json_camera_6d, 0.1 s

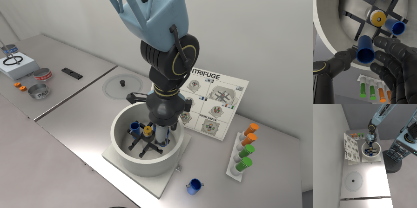R 24 87 474, 0 67 75, 20 -73 65, 34, tips 0 -28 176, 30 24 177, 0 29 179, -30 23 177. Camera 640, 1 -68 -74
{"arm": {"position": [0.024, 0.087, 0.474], "rotation": [-0.979, -0.151, 0.137, 0.204, -0.730, 0.653], "gripper": 0.034, "thumb": [0.000, -0.028, 0.176], "index": [0.030, 0.024, 0.177], "middle": [0.000, 0.029, 0.179], "ring": [-0.030, 0.023, 0.177]}}

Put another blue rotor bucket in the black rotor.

{"arm": {"position": [0.024, 0.094, 0.483], "rotation": [-0.978, -0.152, 0.142, 0.208, -0.726, 0.656], "gripper": 0.019, "thumb": [0.000, -0.025, 0.175], "index": [0.030, 0.024, 0.177], "middle": [0.000, 0.023, 0.178], "ring": [-0.030, 0.023, 0.177]}}
